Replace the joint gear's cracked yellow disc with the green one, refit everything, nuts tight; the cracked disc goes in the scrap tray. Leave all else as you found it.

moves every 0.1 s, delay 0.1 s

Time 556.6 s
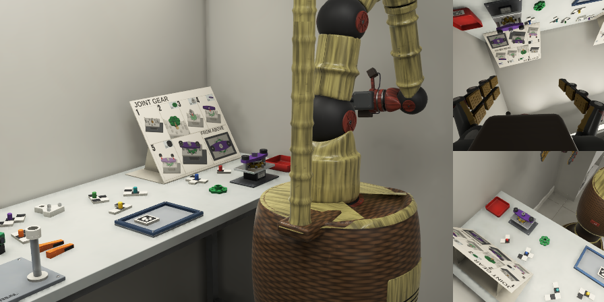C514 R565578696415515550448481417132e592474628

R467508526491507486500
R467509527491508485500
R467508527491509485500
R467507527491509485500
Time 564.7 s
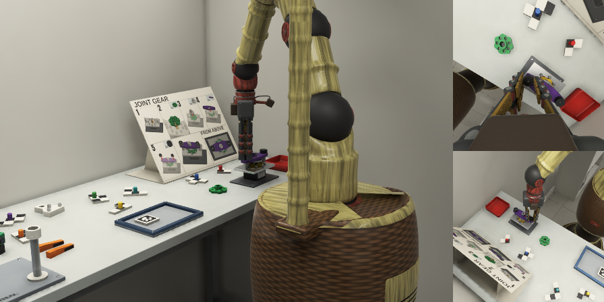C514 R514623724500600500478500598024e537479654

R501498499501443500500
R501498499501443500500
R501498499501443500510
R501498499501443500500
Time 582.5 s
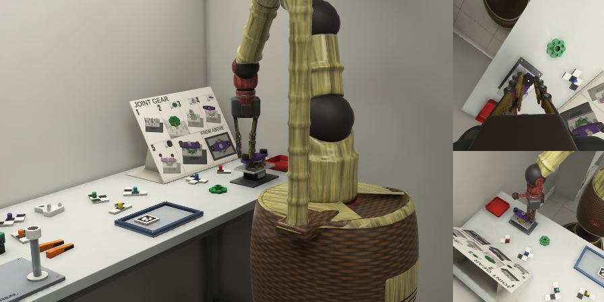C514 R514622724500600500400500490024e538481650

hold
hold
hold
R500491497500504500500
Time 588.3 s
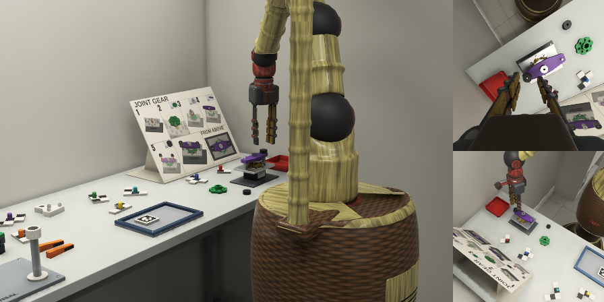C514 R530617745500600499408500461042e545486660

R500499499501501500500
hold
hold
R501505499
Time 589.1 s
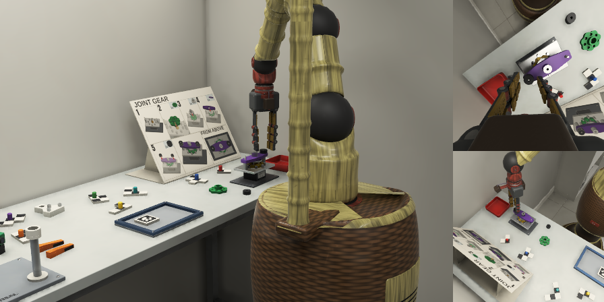C514 R530623745500600500407500462042e545488663

hold
hold
R500498498500496500500
R500498499500476500500
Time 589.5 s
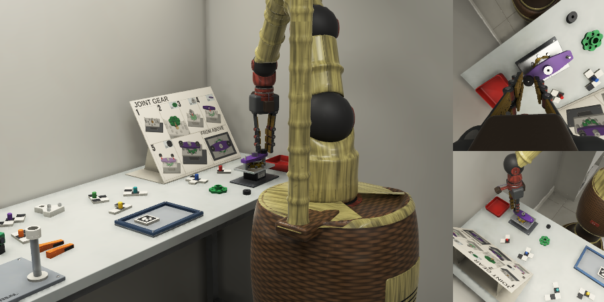C514 R530623745500600500408500460025e545489663

R501498499501455500500
R501498498501445500500
R501498498500443500500
R501498499500443500500
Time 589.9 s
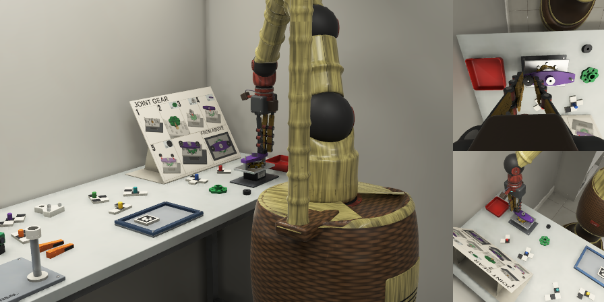C514 R530623745500600500458500409024e545489663

R501498499500443500500
R500498499501443500500
R500498499501443500500
R500498499501443500500
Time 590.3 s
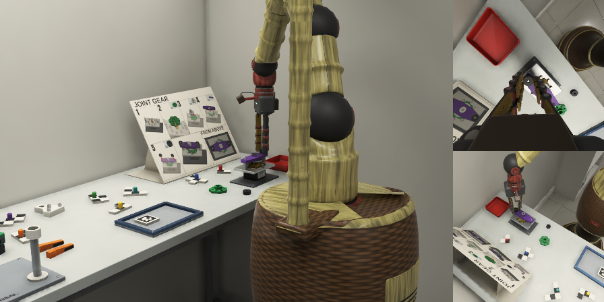C514 R530623745500600500529500404024e545489663

R500498498501443500500
R500498498501443500500
R500498498501443500500
R500498498501443500500
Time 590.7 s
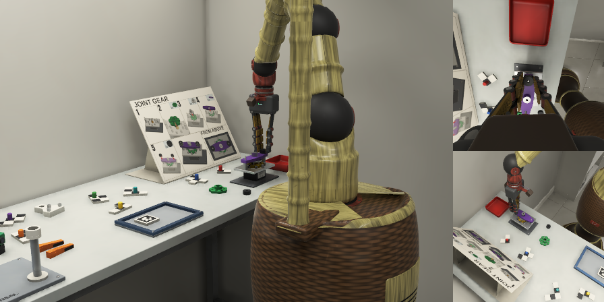C514 R530623745500600500591500457024e545489663

R500498498501443500500
R500498498501443500500
R500498498501443500500
R500498498500443500500
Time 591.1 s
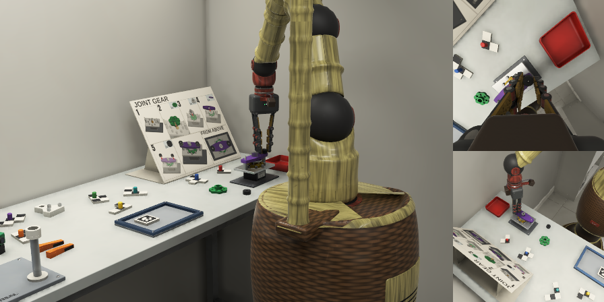C514 R530623745500600500588500548024e545489663

R500498498500443500500
R500498498500443500500
R500498498500443500500
R500498498501443500500
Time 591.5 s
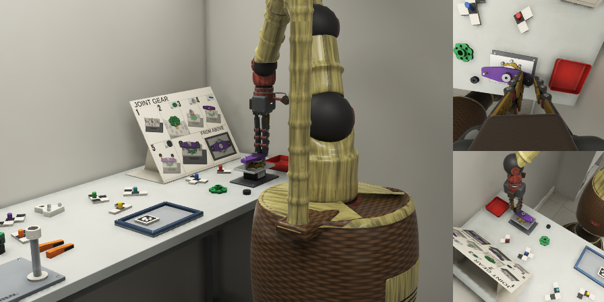C514 R530623745500600500523500597024e545489663

R500498498501443500500
R500498498501443500500
R500498498501443500500
R501498498501443500500
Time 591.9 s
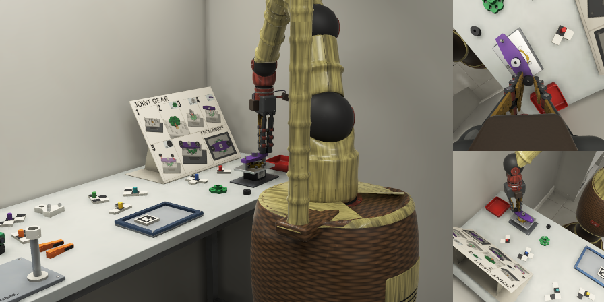C514 R530623745500600500443500582024e545489663

R501498498501443500510
R501498498501443500500
R501498498501447500500
R501498498501466500500
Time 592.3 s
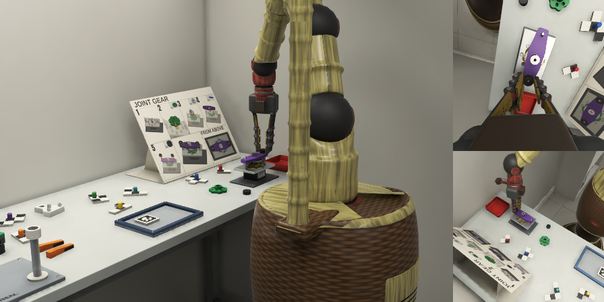C514 R530623745500600500401500515024e545489663

R501498498500491500500
R500497499500521500500
R499498499500544500500
R500498499500555500500
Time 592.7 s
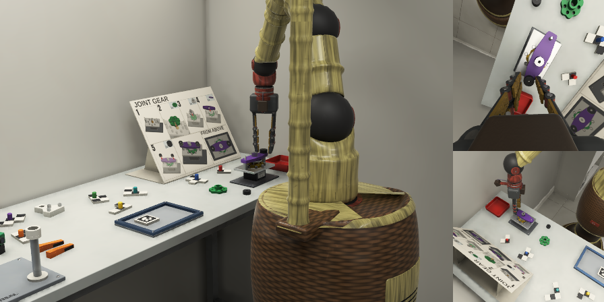C514 R530623745500600500406500535034e545489663

R500498499500557500500
R500498499500557500500
R500498499500557500500
R500498499500557500500
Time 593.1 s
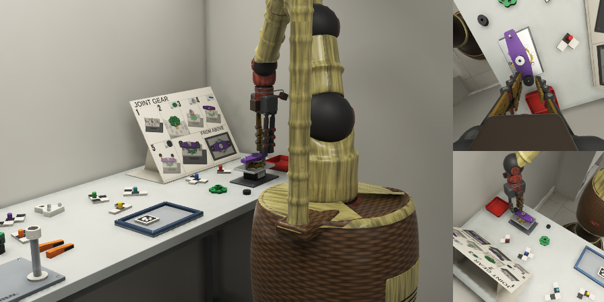C514 R530623745500600500463500593034e545489663

R500498499500557500500
R500498498500557500500
R500498498500557500500
R500498498500557500500
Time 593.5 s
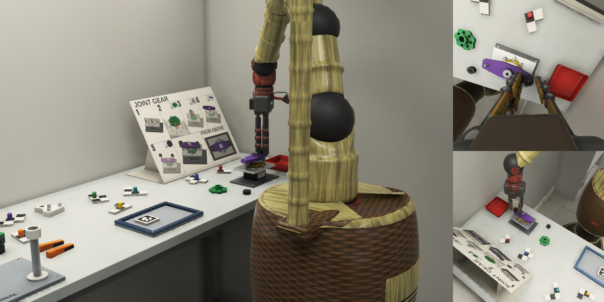C514 R530623745500600500545500589034e545489662

R500498499500557500500
R500498499500557500500
R501498499500557501500
R501498498500557501500
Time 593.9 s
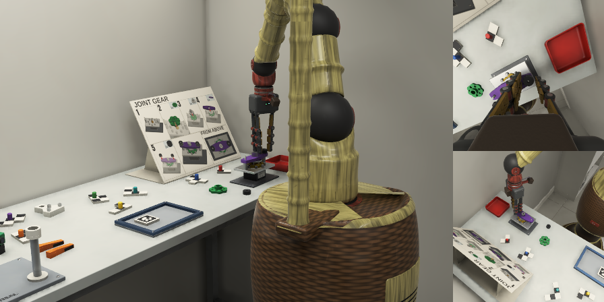C514 R530623745500600500593500537034e545489662

R500498498500557500500
R500498498499557500500
R500498499500557500500
R500498499500556500500
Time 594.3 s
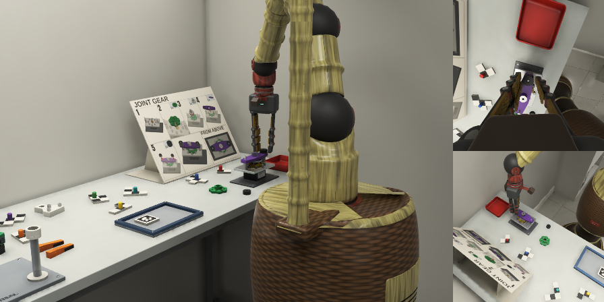C514 R530623745500600500584500446034e545489662

R500498498500556501500
R500498498500557501500
R500498499500557500480
R500498499500557500500
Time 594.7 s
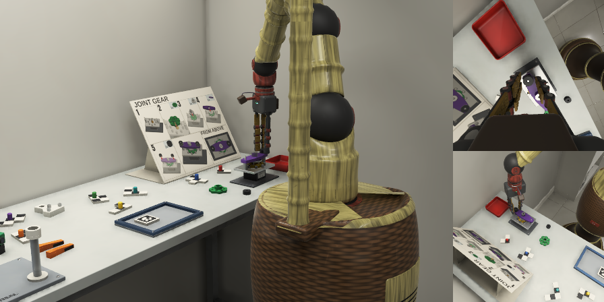C514 R530623745500600500517500401034e545489662

R500498499500553500500
R500498498500534500500
hold
R500498498500502500500
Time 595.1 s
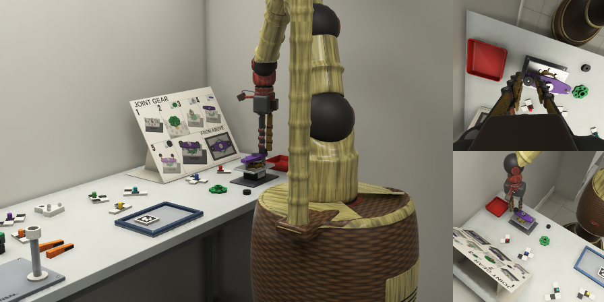C514 R530623745500600500467500406028e545489662

hold
R500498499
hold
hold
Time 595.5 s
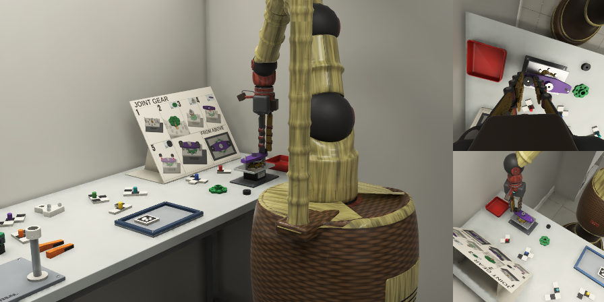C514 R530623745500600500466500406024e545489662

R500498499500477500500
R500498499500453500500
R500498499501443500500
R500498499501443500500
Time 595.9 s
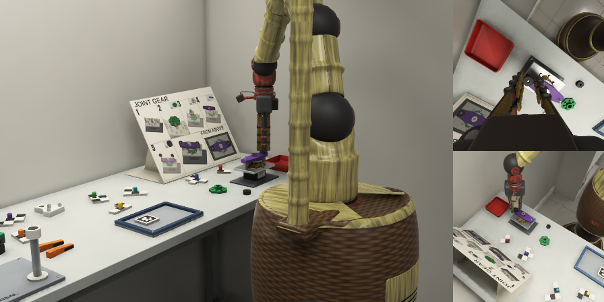C514 R530623745500600500519500402024e545489662

R500498499501443500500
R500498499501443500500
R500498498501443500500
R500498498501443500500
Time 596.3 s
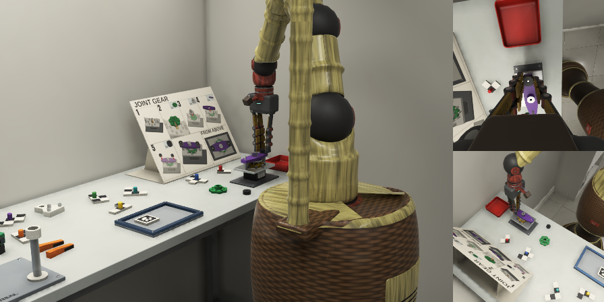C514 R530623745500600500580500440024e545489662

R500498498500443500500
R500498498500443500500
R500498498500443500500
R500498498500443500500
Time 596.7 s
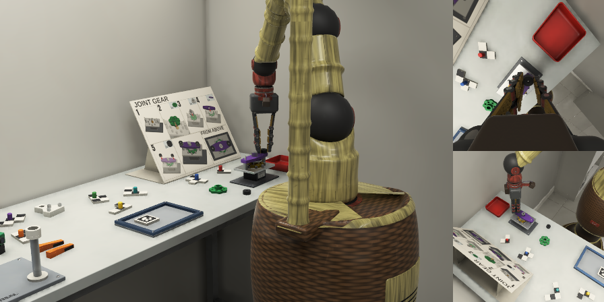C514 R530623745500600500596500529024e545489662

R500498498500444500500
R500498498501444500500
R500498498501443500500
R500498498500443500500
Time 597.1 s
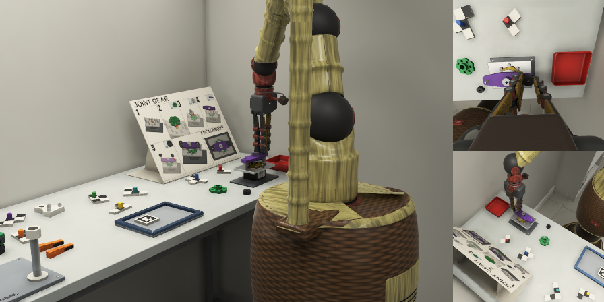C514 R530623745500600500552500585024e545489662

R501498498500443500500
R501498498501443500500
R501498498501443500500
R501498498501443500500
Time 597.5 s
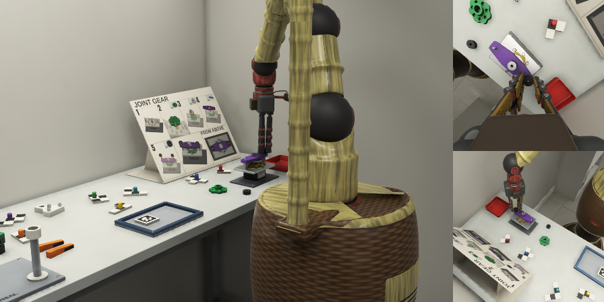C514 R530623745500600499462500592024e545490662

R501498498501443500500
R501498498501443500510
R501498498501443500500
R501498498501446500500
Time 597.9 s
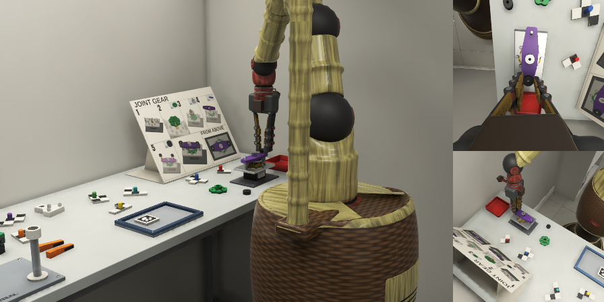C514 R529623745500600499410501543024e545490662

R501498498501466500500
R501498498501491501500
R500498499501521501500
R500498499500544500500
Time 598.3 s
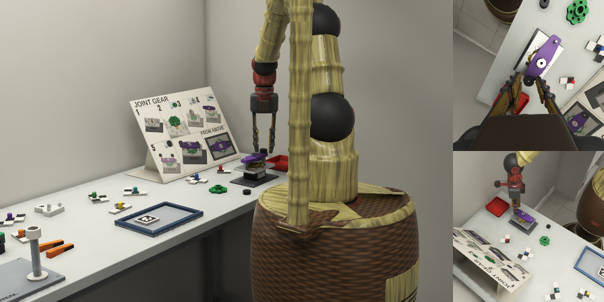C514 R530623744500600500401500517034e545489662

R500499499500555500500
R500498499500557500500
R500498499500557500500
R500498499500557500500
